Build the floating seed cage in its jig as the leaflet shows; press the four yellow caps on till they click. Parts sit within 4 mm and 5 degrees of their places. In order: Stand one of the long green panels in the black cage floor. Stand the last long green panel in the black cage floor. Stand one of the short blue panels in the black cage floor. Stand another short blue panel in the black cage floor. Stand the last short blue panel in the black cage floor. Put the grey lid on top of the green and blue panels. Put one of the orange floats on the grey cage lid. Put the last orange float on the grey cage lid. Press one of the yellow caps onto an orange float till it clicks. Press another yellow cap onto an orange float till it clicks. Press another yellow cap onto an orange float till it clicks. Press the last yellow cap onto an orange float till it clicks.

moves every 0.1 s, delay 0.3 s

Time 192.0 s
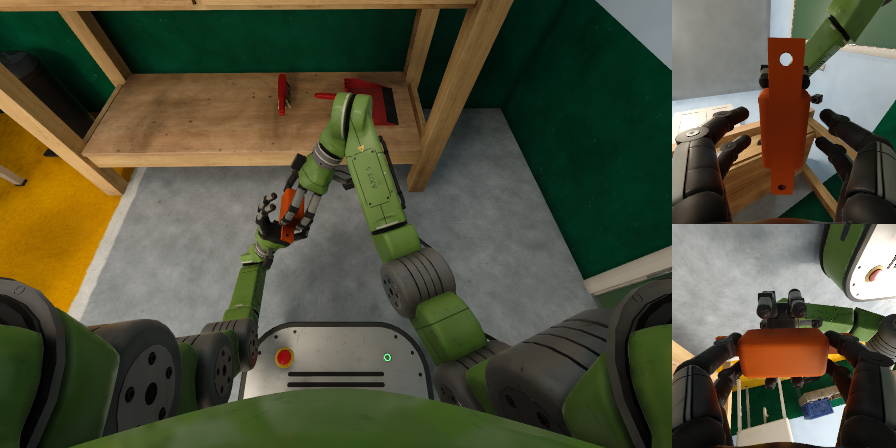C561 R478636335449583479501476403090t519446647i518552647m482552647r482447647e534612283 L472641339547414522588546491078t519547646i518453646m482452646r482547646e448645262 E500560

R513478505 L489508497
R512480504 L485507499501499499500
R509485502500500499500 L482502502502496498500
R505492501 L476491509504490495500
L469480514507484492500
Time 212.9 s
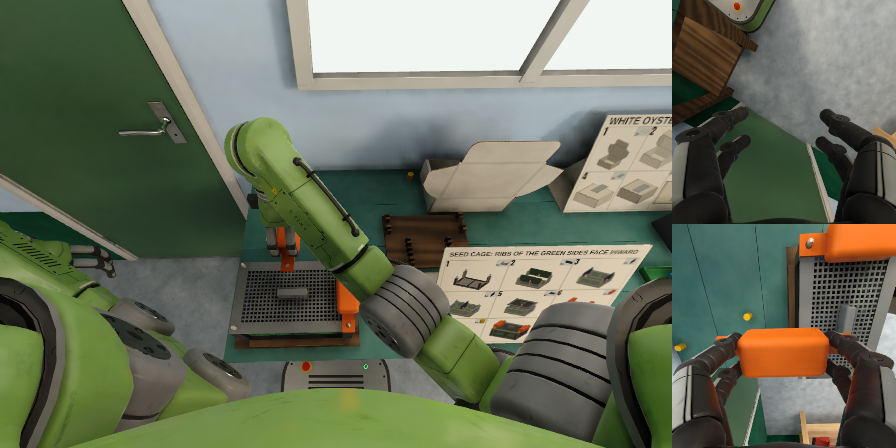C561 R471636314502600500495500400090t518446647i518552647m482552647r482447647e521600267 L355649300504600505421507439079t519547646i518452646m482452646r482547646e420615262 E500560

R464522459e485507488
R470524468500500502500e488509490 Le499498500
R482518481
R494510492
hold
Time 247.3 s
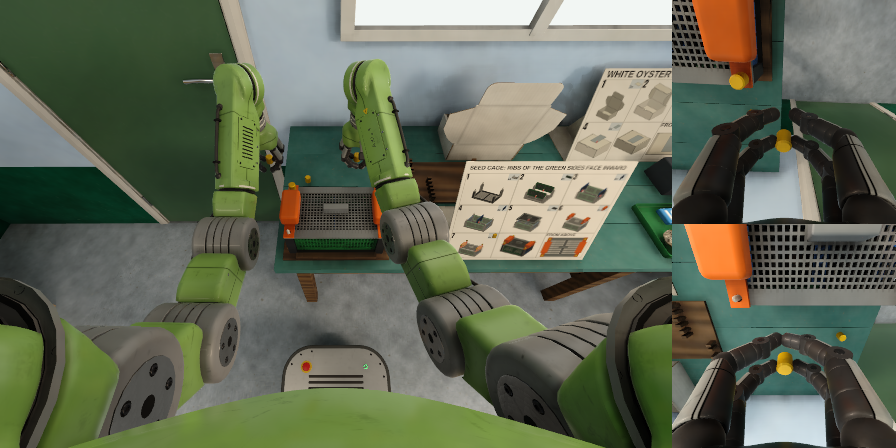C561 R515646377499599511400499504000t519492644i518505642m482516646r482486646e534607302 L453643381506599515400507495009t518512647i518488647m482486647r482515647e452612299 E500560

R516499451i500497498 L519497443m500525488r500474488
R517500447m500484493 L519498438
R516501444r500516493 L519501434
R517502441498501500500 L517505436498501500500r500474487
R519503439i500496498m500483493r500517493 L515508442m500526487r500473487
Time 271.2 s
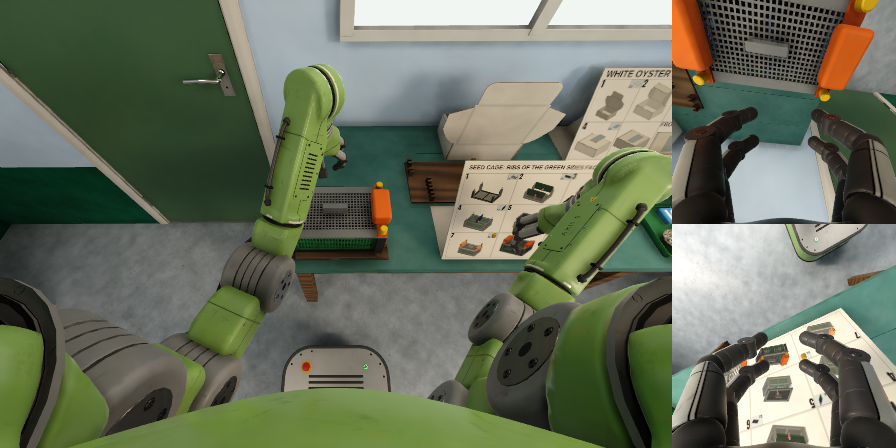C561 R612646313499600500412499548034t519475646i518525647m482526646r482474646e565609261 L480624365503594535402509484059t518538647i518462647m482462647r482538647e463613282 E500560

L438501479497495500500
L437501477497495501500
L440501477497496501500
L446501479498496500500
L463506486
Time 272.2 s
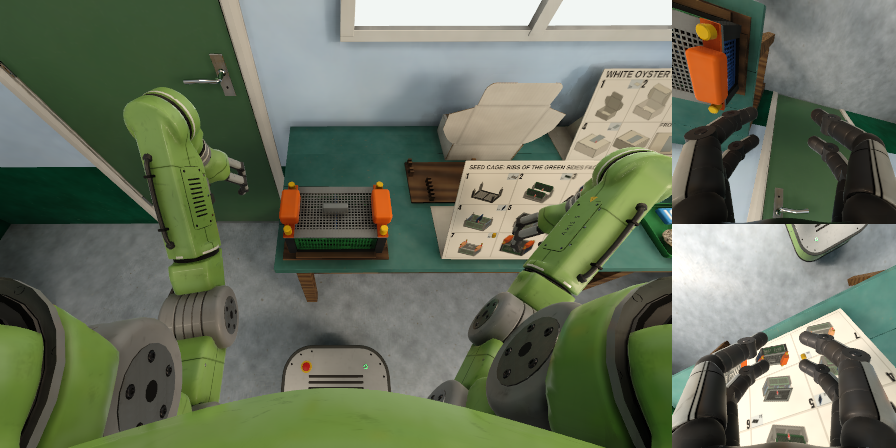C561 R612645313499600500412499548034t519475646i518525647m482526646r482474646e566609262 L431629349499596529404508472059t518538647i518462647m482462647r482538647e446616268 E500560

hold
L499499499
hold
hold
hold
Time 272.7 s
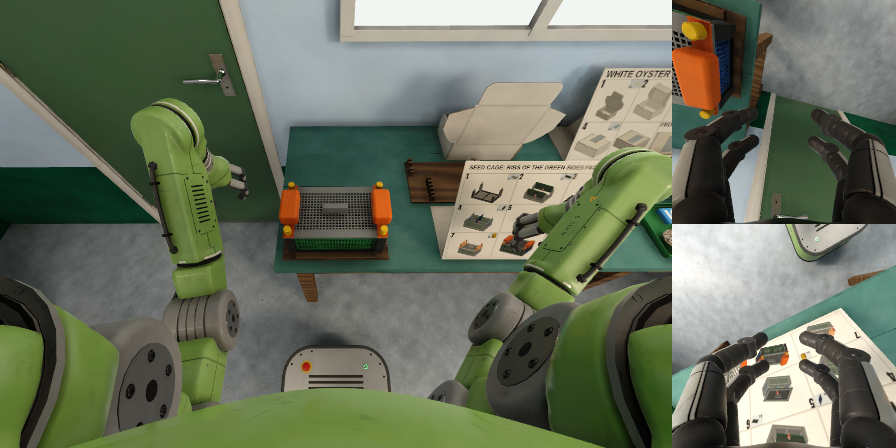C561 R612645313499600500412499548034t519475646i518525647m482526646r482474646e566609261 L431631349499596529404507472059t518538647i518462647m482462647r482538647e446617267 E500560

hold
hold
hold
hold
hold
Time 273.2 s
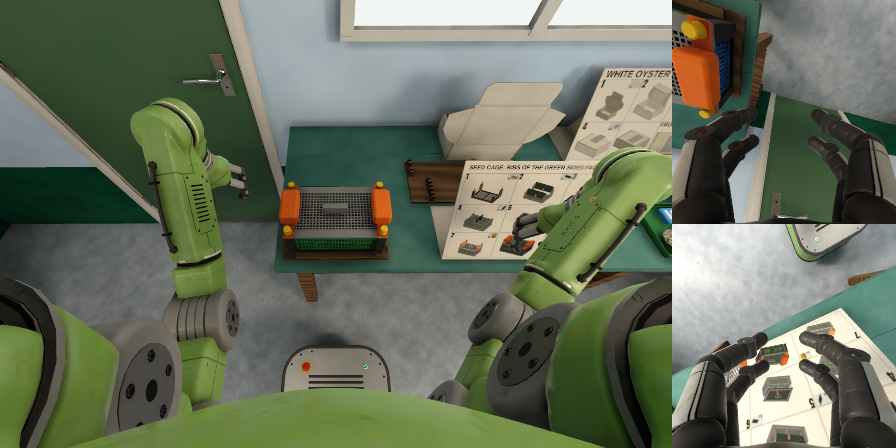C561 R612646313499600500412499548034t519475646i518525647m482526646r482474646e566609261 L431631349499596529404507472059t518538647i518462647m482462647r482538647e446617267 E500560

hold
hold
hold
hold
hold
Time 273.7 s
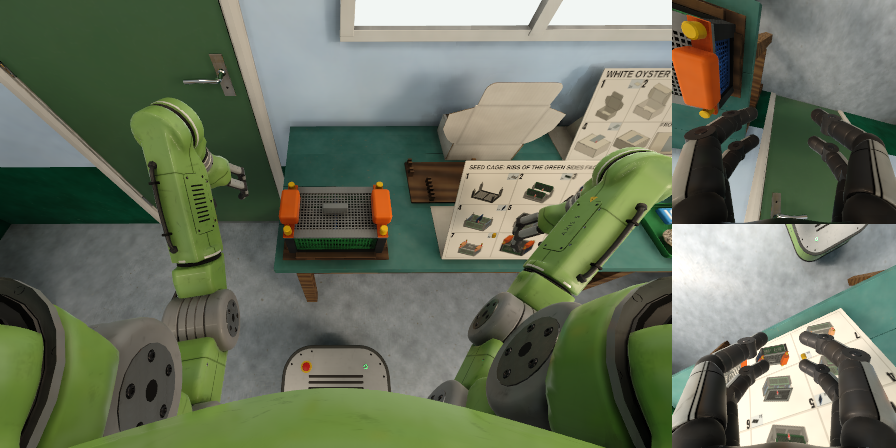C561 R612646313499600500412499548034t519475646i518525647m482526646r482474646e566609261 L431631349499596529404507472059t518538647i518462647m482462647r482538647e446617267 E500560

done
